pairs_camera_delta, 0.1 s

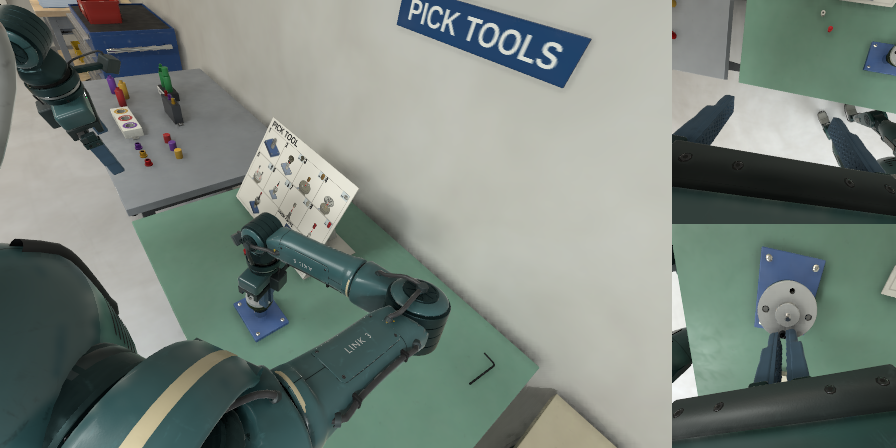R -157 169 744, -11 73 68, 47 -56 68, 7. L -435 -147 628, -2 51 86, 54 73 -42, 110. Base. Camera 747, 11 -73 -68

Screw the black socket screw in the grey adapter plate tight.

R: position x=-2 y=+1 z=-2 rotation rx=-3.4 ry=+21.7 rz=+20.2 grip=-7 | L: position x=+0 y=+0 z=+0 | base forward=+0 left=+0 turn_left=+0.0
